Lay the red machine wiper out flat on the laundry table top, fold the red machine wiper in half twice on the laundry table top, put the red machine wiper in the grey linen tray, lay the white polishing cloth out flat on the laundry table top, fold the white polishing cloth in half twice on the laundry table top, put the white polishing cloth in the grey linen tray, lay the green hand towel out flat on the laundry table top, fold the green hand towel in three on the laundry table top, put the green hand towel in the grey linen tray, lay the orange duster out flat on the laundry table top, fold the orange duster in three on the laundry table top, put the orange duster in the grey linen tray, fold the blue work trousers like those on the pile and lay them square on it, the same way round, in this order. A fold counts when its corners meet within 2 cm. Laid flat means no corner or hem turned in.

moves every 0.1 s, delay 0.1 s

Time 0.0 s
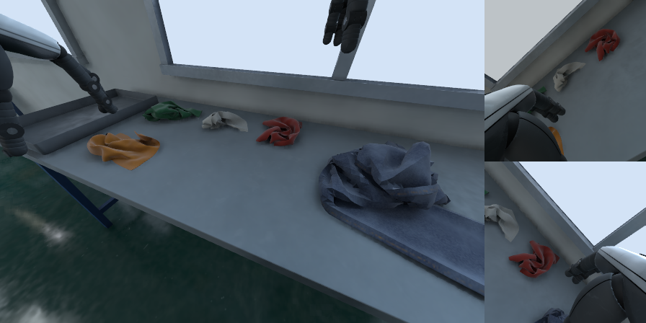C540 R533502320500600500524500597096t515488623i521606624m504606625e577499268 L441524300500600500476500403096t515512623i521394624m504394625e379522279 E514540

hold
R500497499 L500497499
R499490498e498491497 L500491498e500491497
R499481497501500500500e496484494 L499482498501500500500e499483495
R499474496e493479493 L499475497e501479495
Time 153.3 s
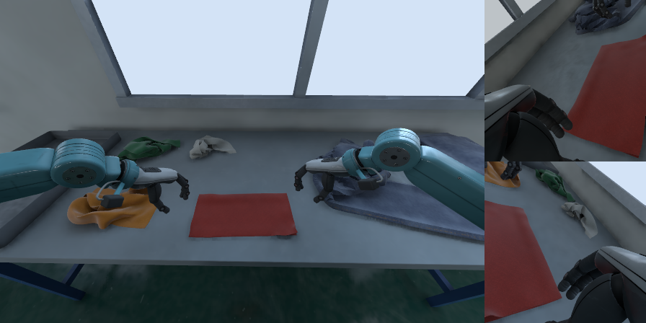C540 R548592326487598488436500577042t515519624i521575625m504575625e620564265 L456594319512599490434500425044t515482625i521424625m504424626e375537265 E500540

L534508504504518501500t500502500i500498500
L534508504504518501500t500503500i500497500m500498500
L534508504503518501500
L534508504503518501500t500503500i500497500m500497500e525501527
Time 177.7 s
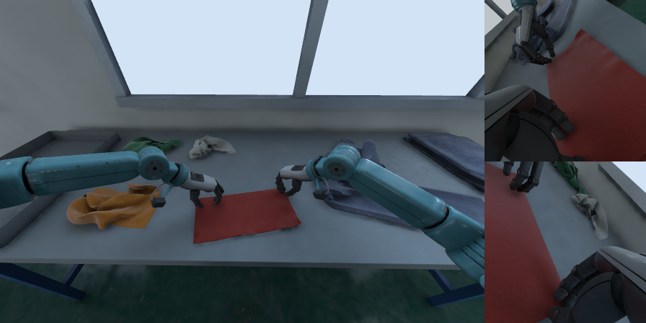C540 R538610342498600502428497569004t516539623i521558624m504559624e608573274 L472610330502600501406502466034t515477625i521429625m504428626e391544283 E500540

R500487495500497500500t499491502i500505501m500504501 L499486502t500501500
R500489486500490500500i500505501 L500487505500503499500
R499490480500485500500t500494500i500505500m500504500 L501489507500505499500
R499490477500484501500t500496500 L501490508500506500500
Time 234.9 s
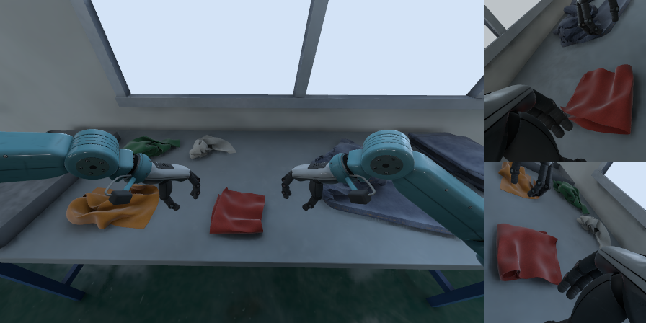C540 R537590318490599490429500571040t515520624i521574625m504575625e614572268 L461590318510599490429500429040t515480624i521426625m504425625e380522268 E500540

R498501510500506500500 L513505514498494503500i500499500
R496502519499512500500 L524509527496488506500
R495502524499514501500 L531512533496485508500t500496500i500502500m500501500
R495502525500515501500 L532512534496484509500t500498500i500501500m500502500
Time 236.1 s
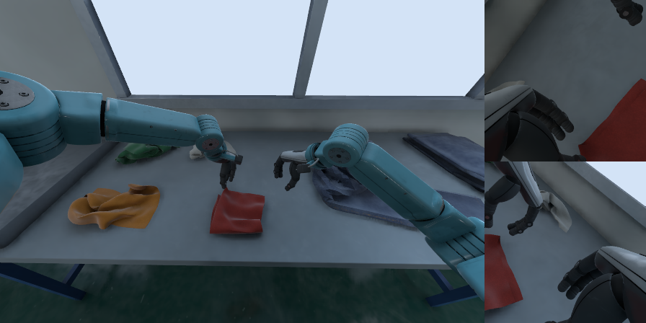C540 R532593339484599493466501594042t515518624i521575625m504575625e602575278 L486603346492597476470475408034t515477625i521429626m504428626e426522297 E500540

L500512499
L499511500
L500510500
L500510500
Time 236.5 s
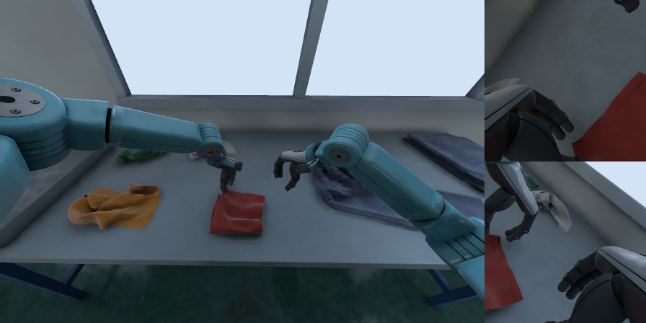C540 R532593339484599494466500594042t515518624i521575625m504575625e602575278 L486608346492597477470475408035t515478625i521428626m504428626e426525298 E500540

L500507500
hold
hold
hold
Lt500496500i500504500m500504500
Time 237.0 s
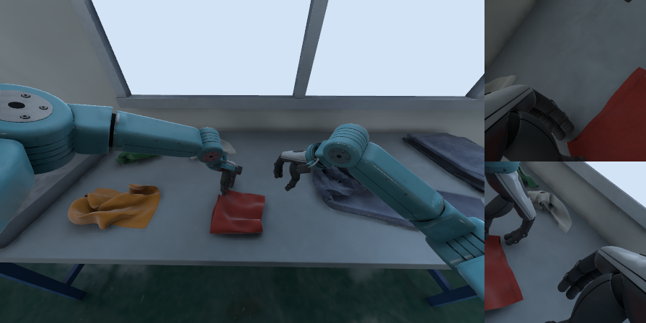C540 R532593339484599494466500594042t515518624i521575625m504575625e602575278 L486610346492597477470476408035t515478625i521428626m504428626e426527298 E500540

Lt500495499i500503499m500502499
Lt500489498i500507499m500504499
Lt500498500i500502500m500501500
Lt500494499i500504500m500503500
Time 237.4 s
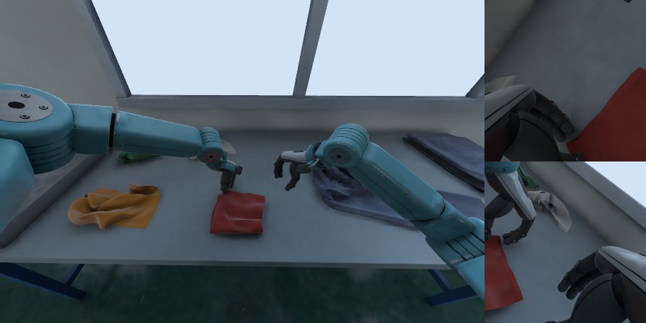C540 R532593339484599494466500594042t515518624i521575625m504575625e602575278 L486610346492597477470476408022t515470624i521434625m504432625e426527298 E500540

Lt500503500i500499500m500501500
Lt500500501i500502500m500502500
L500500499t500501500i500501500m500501500
Lt501492498i500506499m500503499
Lt499500500i500499500m500501500
Lt500494499i500503499m500502499
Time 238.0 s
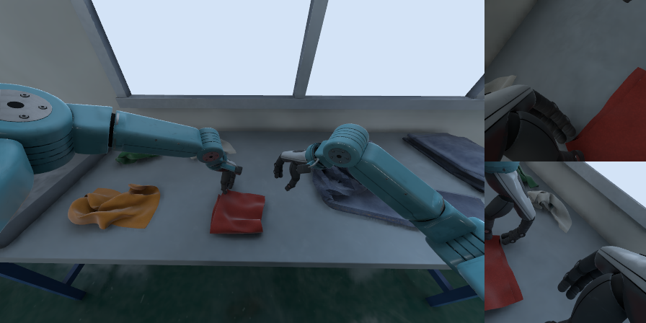C540 R532593339484599494466500594042t515518624i521575625m504575625e602575278 L486610345492597477470476408018t516469623i521437625m504435625e426526298 E500540

Lt499503502i500499501m500501501
Lt500499500i500501500m500501500
Lt501492497i500506498m500503499
Lt500498500i500502500m500502500
Lt500500501i500501501m500504501
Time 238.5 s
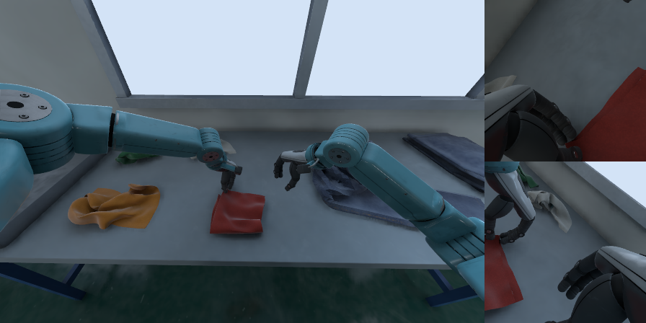C540 R532593339484599494466500594042t515518624i521575625m504575625e602575278 L486610345492597477470476408008t516463622i521441624m504438624e426526298 E500540

L500500499i500500502m500503501
Lt500497499i500502499m500501499
L500500500t500500501i500501500m500501500
hold
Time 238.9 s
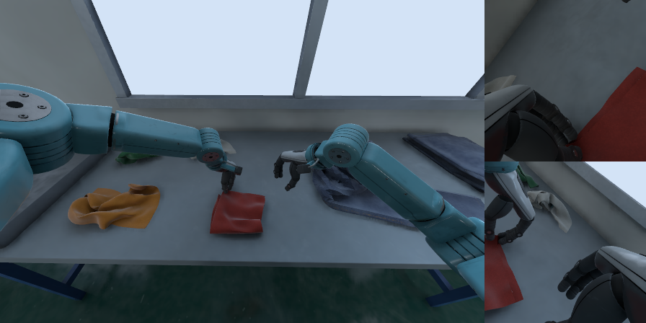C540 R532593339484599494466500594042t515518624i521575625m504575625e602575278 L486610345492597477470476408008t515464624i521442625m504440625e426526298 E500540

Lt500498501i500503501m500504501
L500500499t500495500i500505500m500505500
Lt500494500i500506500m500506500
Lt500494500i500506500m500506500
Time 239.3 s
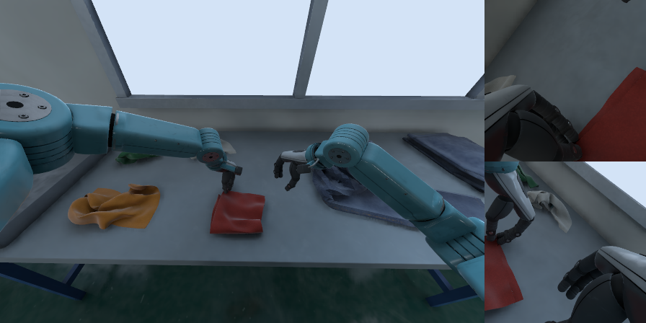C540 R532593338484599494466500594042t515518624i521575625m504575625e602575278 L486610345492597477470476408002t515462625i521445626m504444626e426526298 E500540

Lt500494500i500506500m500506500
Lt500494499i500507498m500506499
Lt500493498m500503498
Lt501482493i498512495m501507496
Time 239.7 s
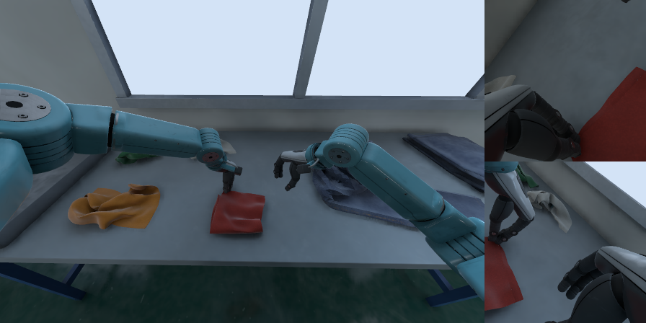C540 R532593339484599494466500594042t515518624i521575625m504575625e602575278 L486610345492597477470476408000t515459626i522449626m504449626e426526298 E500540

Lt503473487i497518492m501510494
Lt503470485i497520490m501511494
hold
hold
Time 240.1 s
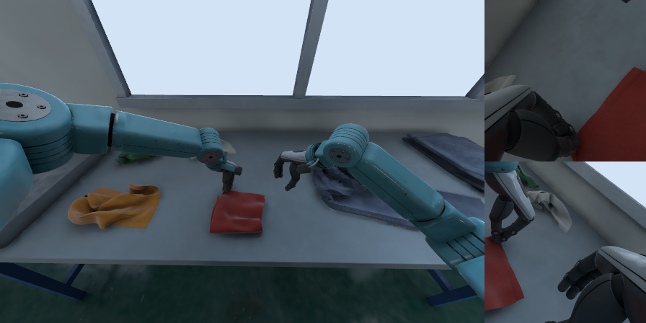C540 R532593339484599494466500594042t515518624i521575625m504575625e602575278 L486610345492597477470476408000t513453623i522451625m504453624e426526298 E500540

Lt505475487
hold
L499497498501499499500
L497491496503498496500e490489496
L495486495505497494500
L495485495506497493500
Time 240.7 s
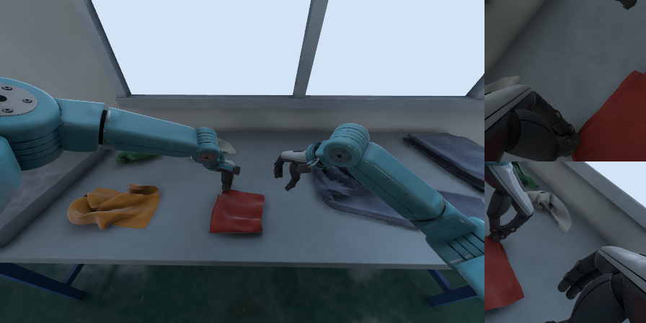C540 R532593338484599494466500594042t515518624i521575625m504575625e602574278 L485607344496598480471480407000t513453623i522451625m504453624e424524297 E500540

L495484495505497493500
L495485493505497494500
L495486493505497494500
L496488491503499495500
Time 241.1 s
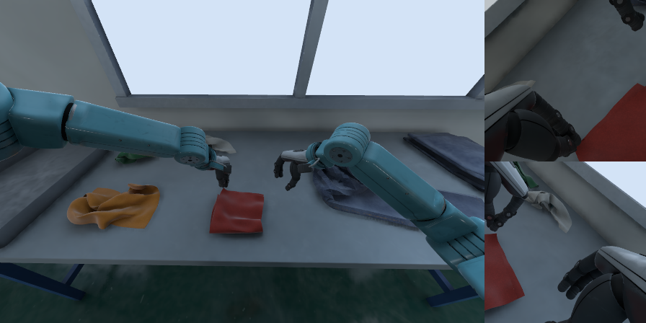C540 R532593338484599494466500594042t515518624i521575625m504575625e602574278 L484601341506599488474490404000t513453623i522451625m504453624e416519294 E500540

L497488490502500495500
L497489490501500496500t502495498i498504498m500499500
L497489490501499496500e488493492
L497488490502499496500t503493497i498507497m500500499
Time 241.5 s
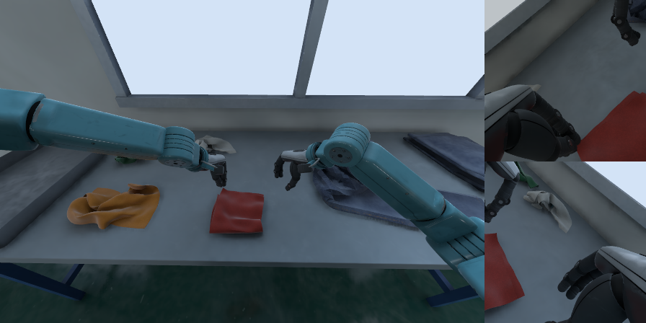C540 R532593338484599494466500594042t515518624i521575625m504575625e602574278 L482595337514599491474495403000t514454624i521448626m504452624e408517290 E500540

L497488490502500496500t503484493i499514494m501503498
L497489491502500496500t504481492i499516493m501505498
L498491493501500497500t504479491i498517493m501505498
Lt503483492i495512494
